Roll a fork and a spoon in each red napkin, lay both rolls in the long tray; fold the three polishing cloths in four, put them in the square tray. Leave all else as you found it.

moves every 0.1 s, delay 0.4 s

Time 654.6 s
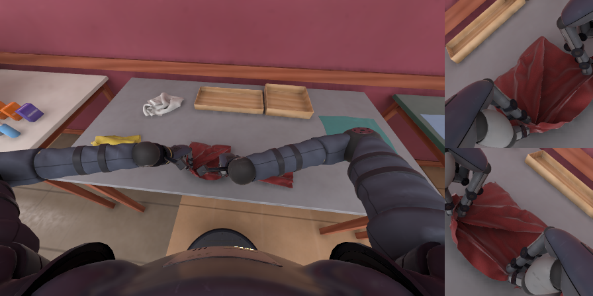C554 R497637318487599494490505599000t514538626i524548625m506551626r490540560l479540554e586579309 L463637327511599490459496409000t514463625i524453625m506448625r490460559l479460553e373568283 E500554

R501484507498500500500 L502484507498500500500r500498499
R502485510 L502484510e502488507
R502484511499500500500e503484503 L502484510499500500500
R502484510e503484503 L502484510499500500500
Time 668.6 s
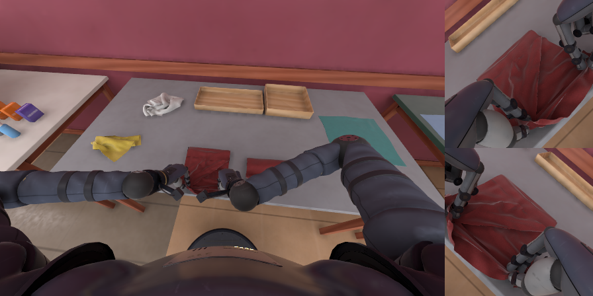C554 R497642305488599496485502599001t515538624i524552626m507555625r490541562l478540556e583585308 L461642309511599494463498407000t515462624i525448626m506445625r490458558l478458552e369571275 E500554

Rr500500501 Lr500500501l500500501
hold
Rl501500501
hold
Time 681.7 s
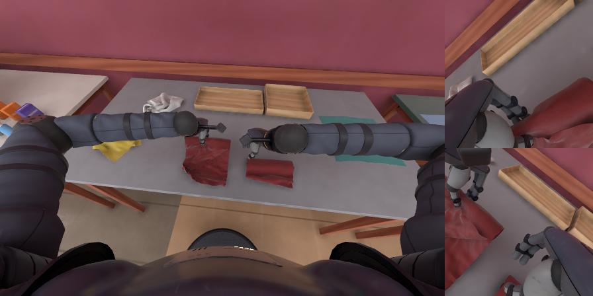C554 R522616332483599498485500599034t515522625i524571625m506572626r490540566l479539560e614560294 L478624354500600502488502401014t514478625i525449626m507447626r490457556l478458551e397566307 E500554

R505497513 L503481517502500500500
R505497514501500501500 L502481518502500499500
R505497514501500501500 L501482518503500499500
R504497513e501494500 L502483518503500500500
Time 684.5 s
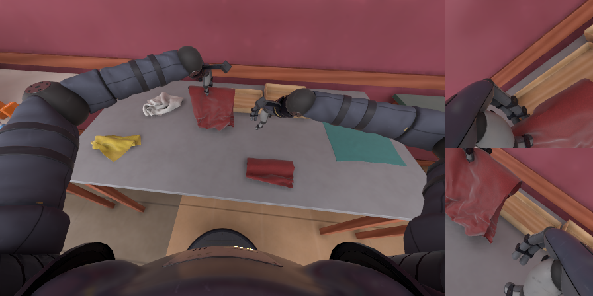C554 R532610361478598503485493599034t515522625i524571625m506572626r490540566l479539560e615556293 L482592396503598521489521403014t514478625i525449626m506448626r490457556l478458551e411552316 E500554

hold
hold
hold
hold
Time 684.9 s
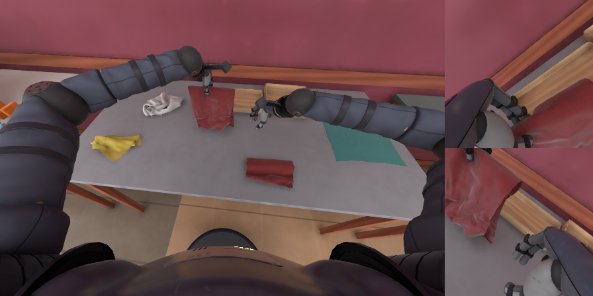C554 R532610361478598503485493599034t515522625i524571625m506572626r490540566l479539560e615556293 L482592396503598521489521403014t514478625i525449626m506448626r490457556l478458551e411552316 E500554

hold
hold
hold
hold
hold
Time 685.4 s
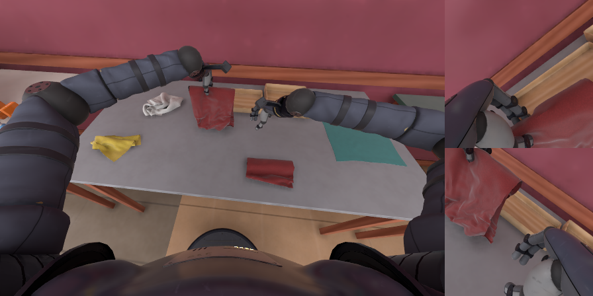C554 R532610361478598503485493599034t515522625i524571625m506572626r490540566l479539560e615556293 L482592396503598521489521403014t514478625i525449626m506448626r490457556l478458551e411552316 E500554

L500497502
L500495505501500500500
L501493508502500500500
L501492509
L501492509501500500500
L502492508502500500500
L501494507
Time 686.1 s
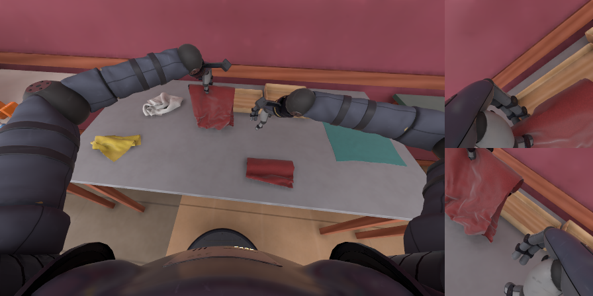C554 R532610361478598503485493599034t515522625i524571625m506572626r490540566l479539560e615556293 L482591397503598521489522403014t514478625i525449626m506448626r490457556l478458551e412552316 E500554

L500496505
L500497502
hold
hold
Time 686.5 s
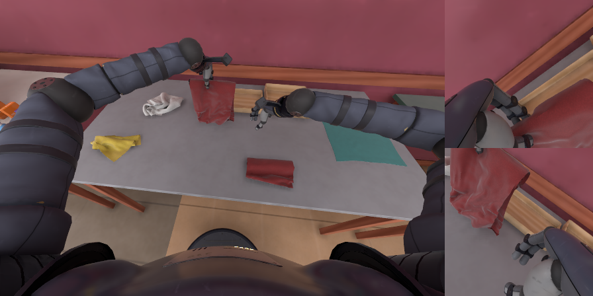C554 R532610361478598503485493599034t515522625i524571625m506572626r490540566l479539560e615556293 L483588401503597524489524404014t514478625i525449626m506448626r490457556l478458551e414551317 E500554

hold
L500504495
L499507491
L498510487
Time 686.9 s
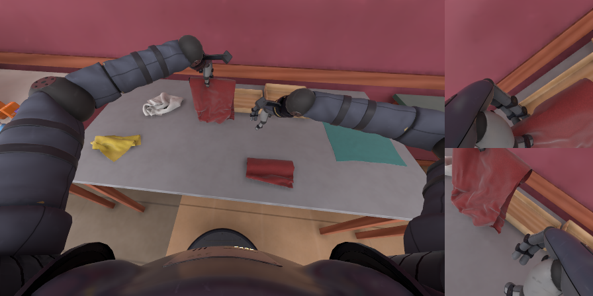C554 R532610361478598503485493599034t515522625i524571625m506572626r490540566l479539560e615556293 L483587402503597524489524404014t514478625i525449626m506448626r490457556l478458551e415550317 E500554

L497511484e489502496
L498512483
L498511483
L498513482
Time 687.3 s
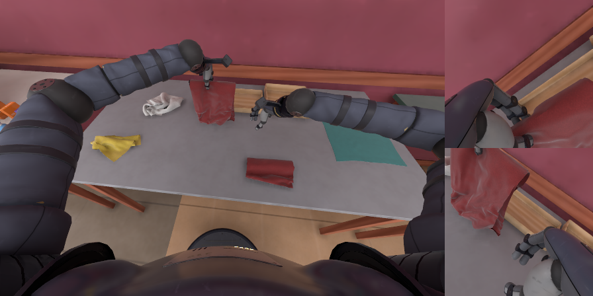C554 R532610361478598503485493599034t515522625i524571625m506572626r490540566l479539560e615556293 L483589400503597524489524404014t514478625i525449626m506447626r490457556l478458551e414551317 E500554

L498513483
L498514485
L498514485
L499515485
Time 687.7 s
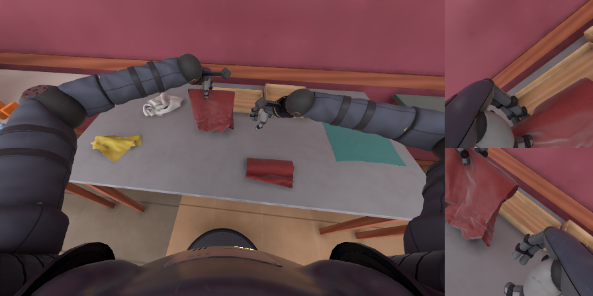C554 R532610361478598503485493599034t515522625i524571625m506572626r490540566l479539560e615556293 L482595392503597524489524404014t514478625i525449626m506447626r490457556l478458551e409553315 E500554

L499515485
L498515485e493504496
L498514485
L499514486
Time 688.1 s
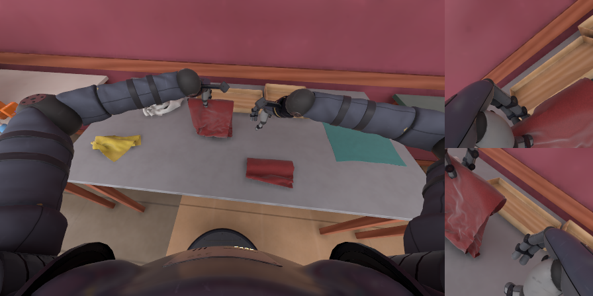C554 R532610361478598503485493599034t515522625i524571625m506572626r490540566l479539560e615556293 L481601385503597524489524404014t514478625i525449626m506447626r490457556l478458551e405557313 E500554

L499516485
L498515485
L498515486
L499515486
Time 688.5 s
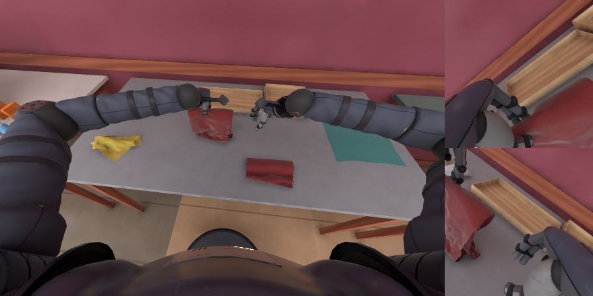C554 R532610361478598503485493599034t515522625i524571625m506572626r490540566l479539560e615556293 L481608379503597524489524404014t514478625i525449626m506447626r490457556l478458551e402560311 E500554

L499515486
L498516486
L498516485e496506496
L498515485
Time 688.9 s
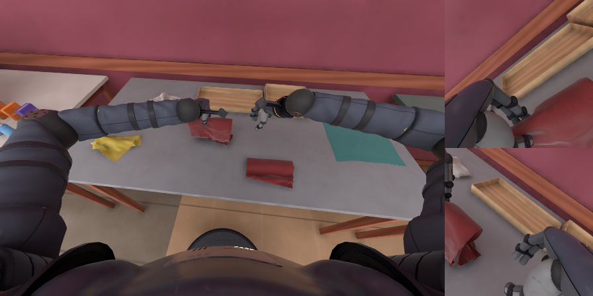C554 R532610361478598503485493599034t515522625i524571625m506572626r490540566l479539560e615556293 L480615372503597524489524404014t514478625i525449626m506447626r490457556l478458551e400564309 E500554

L499514486
L499516486
L498516486
L498515486
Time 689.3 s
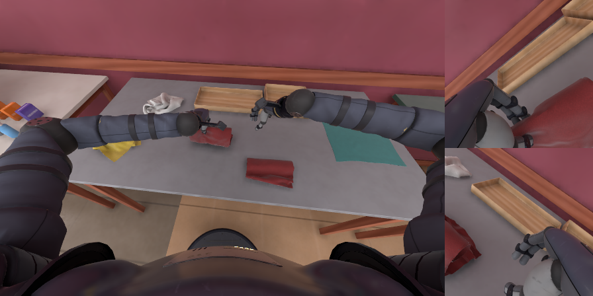C554 R532610361478598503485493599034t515522625i524571625m506572626r490540566l479539560e615556293 L479622366503597524489524404014t514478625i525449626m506447626r490457556l478458551e398568307 E500554

L499515486
L499516486
L499515487e499507497
L499511490e499504498
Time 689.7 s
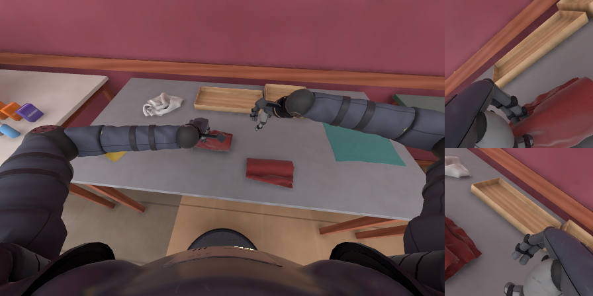C554 R532610361478598503485493599034t515522625i524571625m506572626r490540566l479539560e615556293 L478629360503597524489524404014t514478625i525449626m506447626r490457556l478458551e397573305 E500554

L499507493e499503498
hold
L500501499
hold
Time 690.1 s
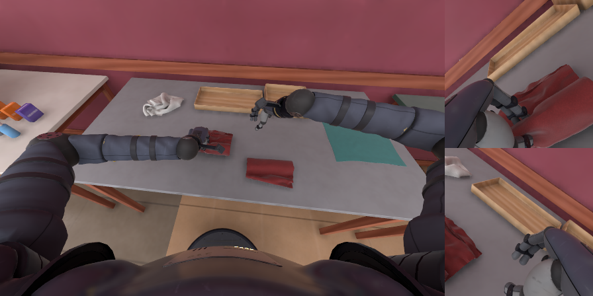C554 R532610361478598503485493599034t515522625i524571625m506572626r490540566l479539560e615556293 L478636354503597524489524404014t514478625i525449626m506447626r490457556l478458551e396576303 E500554

hold
L500501499
L499502497
L499504495
L499505495
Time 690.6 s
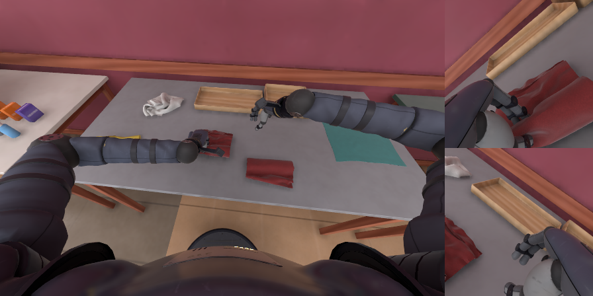C554 R532610361478598503485493599034t515522625i524571625m506572626r490540566l479539560e615556293 L478638353503597524489524404014t514478625i525449626m506447626r490457556l478458551e396578303 E500554

L500506495
L500506495
L500505496
L499503498
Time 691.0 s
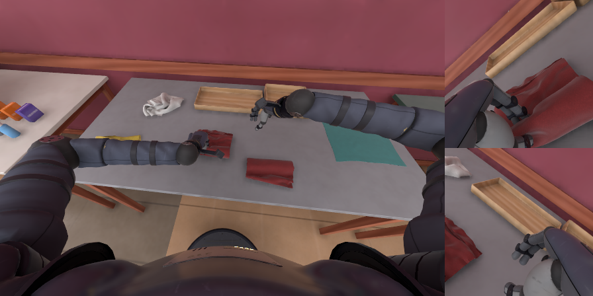C554 R532610361478598503485493599034t515522625i524571625m506572626r490540566l479539560e615556293 L477639351503597524489524404014t514478625i525449626m506447626r490457556l478458551e395578302 E500554

L499502499
hold
hold
hold
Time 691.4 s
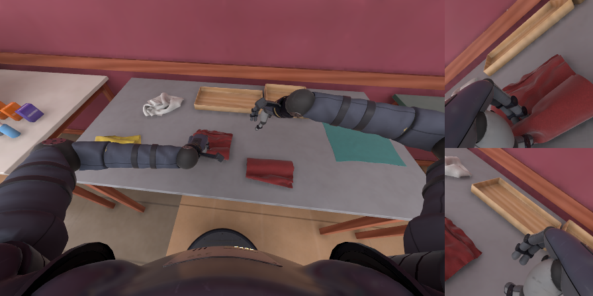C554 R532610361478598503485493599034t515522625i524571625m506572626r490540566l479539560e615556293 L477641350503597524489524404014t514477625i525449626m506447626r490457556l478458551e395580301 E500554

L500501500t501484497i497507498
Lt501490498i499499500m500499498r500502502l500501501
L500500499t501501499i501486501m500485499r500501504l501502506
Lt500508500i500479500m500478499r500502509l500501506
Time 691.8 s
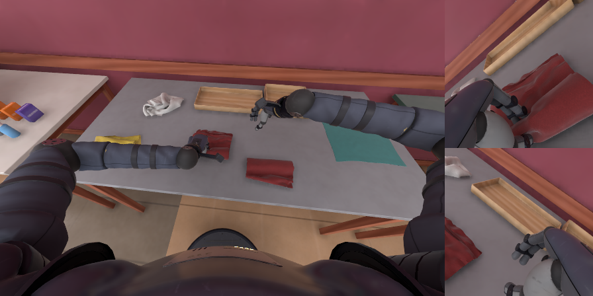C554 R532610361478598503485493599034t515522625i524571625m506572626r490540566l479539560e615556293 L477641349503597524489524404014t515477625i525448626m506447627r490457556l478458551e395580301 E500554

Lt500511500i500476498m500479499r500501505l500501504
Lt500509500i498485498m500488499l500500502
Lt500504500m500496500r500500502l500500502
Li499499500
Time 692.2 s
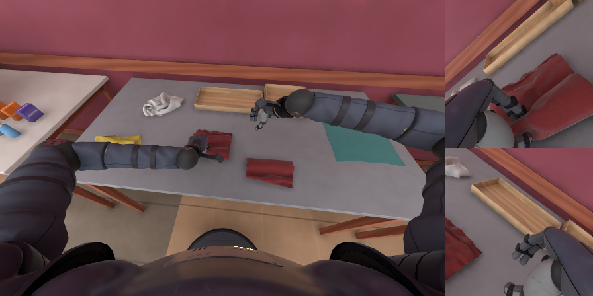C554 R532610361478598503485493599034t515522625i524571625m506572626r490540566l479539560e615556293 L477642349503597524489524404021t515475624i525441627m506438626r490458559l479460554e395580301 E500554

Lr500500502
hold
Lr500501501l501501501
hold
hold
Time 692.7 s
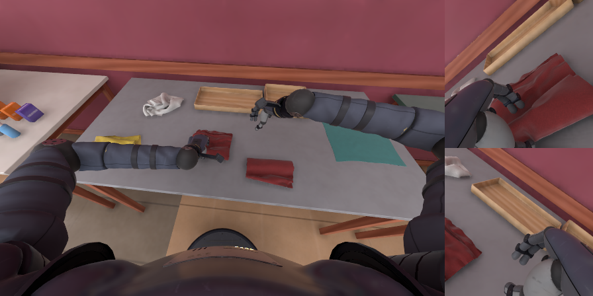C554 R532610361478598503485493599034t515522625i524571625m506572626r490540566l479539560e615556293 L477641349503597524489524404048t515485624i523422625m506422626r490459565l478460558e395580301 E500554

L500500499
Lt501501500
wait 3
R496502502500500499500t500495500i500505500m500504500 L499493499
R491505505500499498500t500493500i500507500m500507500 L499486499499500500500
R487507507499499498500 L498481502497501500500t500499500
R485508509499499498500e485500515 L498478504496502500500e495481504
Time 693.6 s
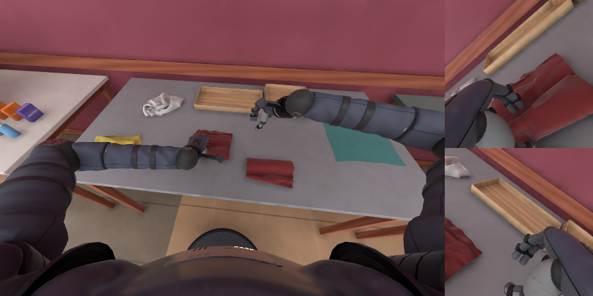C554 R532610361478598503485493599034t515522625i524571625m506572626r490540566l479539560e615556293 L477641349503597524489524404048t515485625i523422626m506422626r490460566l479461560e395580301 E500554

R484509509500499497500e484500515 L496478508496504500500
R485508509500499497500 L495480511495506500500t499500500
R485508508499499498500 L494483515495507500500
R484509508499499498500 L494487519495507500500
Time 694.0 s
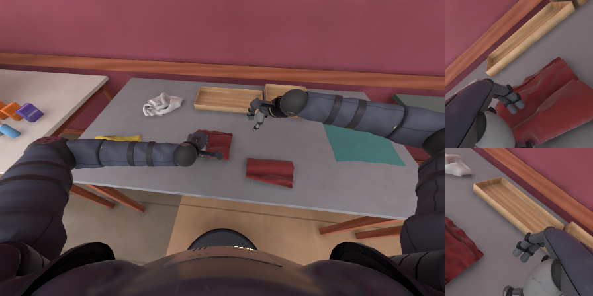C554 R529612363480598503484494599046t515516625i524578625m506578626r490540566l479539560e611557296 L477636349503598522488522403049t516485625i523422626m506422626r490460566l479461560e394578301 E500554

R484510509500499497500 L494494522495507500500
R485510508500500497500 L494500524496506500500
R485510507500500498500 L495502524497506500500
R485511507500499498500 L495502524497506500500
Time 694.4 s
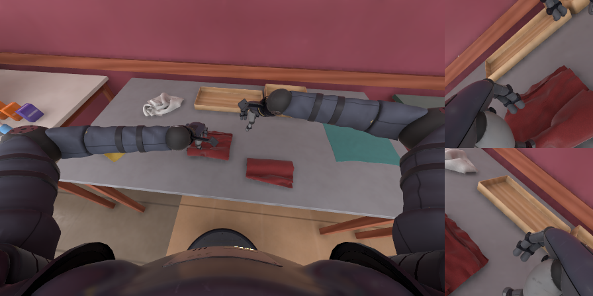C554 R522616367484599501482496598048t515515625i524578625m506579626r490540566l479539560e604558303 L475628354504599515480515403048t515485625i523422626m506422626r490460566l479461560e390569302 E500554

R486511507500499497500 L495502524497505500500e507491507
R486511507500500497500 L495503524497505500500
R485511507500500498500e481503509 L495503524497506499500
R485511506500500498500e480502509 L495503522496505500500
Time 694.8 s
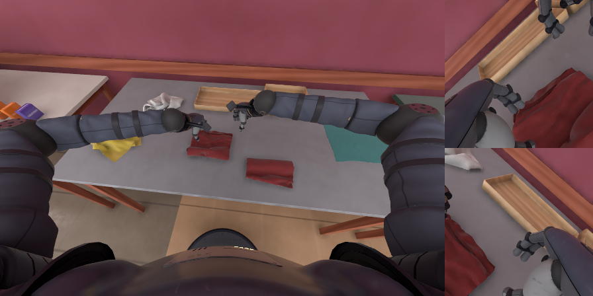C554 R515621371488599500481497598048t515515625i524578625m506579626r490540566l479539560e596560308 L472627364505600507471509405048t515485625i523422626m506422626r490460566l479461560e391565303 E500554

R488508505500500498500 L496501518497504500500
R493505503 L498500512
L499500505
R499500500
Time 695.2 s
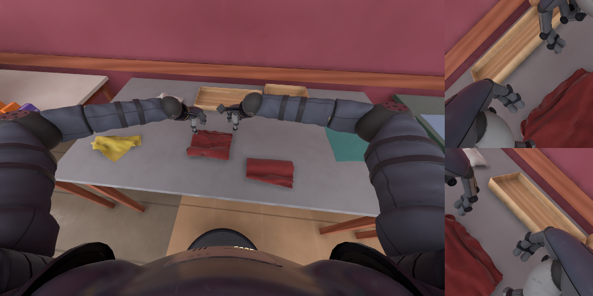C554 R509626374492600500480499598048t515515625i524578625m506579626r490540566l479539560e588562312 L470628374506600502462504407048t515485625i523422626m506422626r490460566l479461560e394561306 E500554

hold
hold
hold
L500500500500501500500
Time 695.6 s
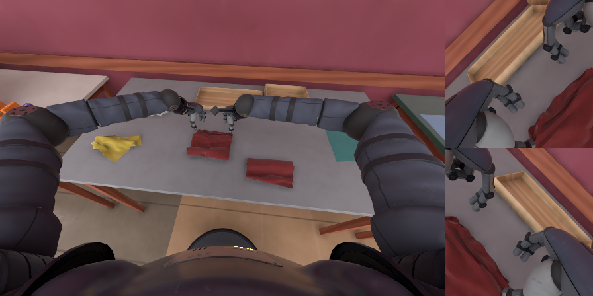C554 R505629376494600499480499598048t515515625i524578625m506579626r490540566l479539560e583563314 L469628380506600498459501409048t515485625i523422626m506422626r490460566l479461560e397561308 E500554

R501502499 L500502500
R500506499 L500506500
R499511498 L500511500
R499515498 L500515500
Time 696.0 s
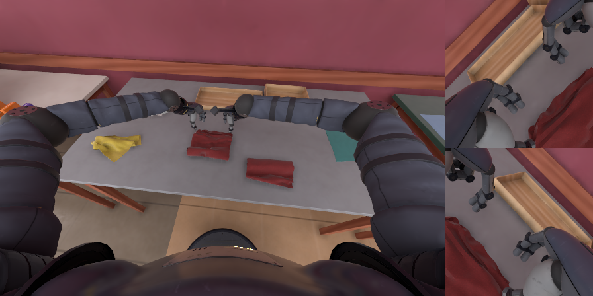C554 R505629376494600499480499598048t515515625i524578625m506579626r490540566l479539560e583563314 L469629380506600499459501409048t515485625i523422626m506422626r490460566l479461560e396561308 E500554

R500517498 L500517500
R500516498 L500517500
R499517498 L500516501
R499517498 L500516500
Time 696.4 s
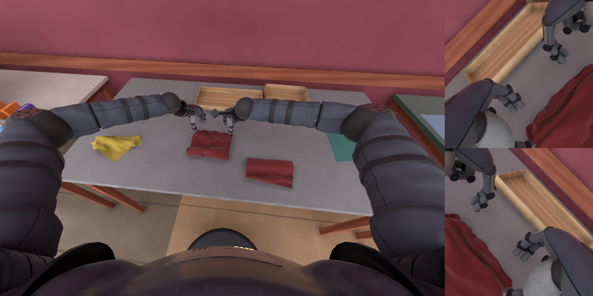C554 R505632375494600499480499598048t515515625i524578625m506579626r490540566l479539560e583565314 L469632380506600499458501409048t515485625i523422626m506422626r490460566l479461560e397562308 E500554

R500515499 L500514500e503503501
R500509500 L500510500e503503501
R500505499 L500505500e501503500
R500502499 L500502499
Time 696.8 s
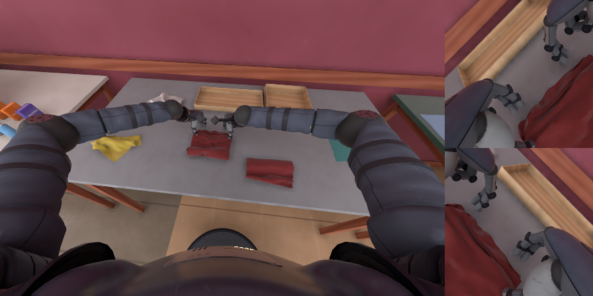C554 R505640375494600499480499598048t515515625i524578625m506579626r490540566l479539560e582569314 L469640380506600498458501409048t515485625i523422626m506422626r490460566l479461560e398567308 E500554

R500501500500500499500
R500501500
Lt501500500
Rt500507500i500495500m500495500 Lt500495500i500505500m500506500
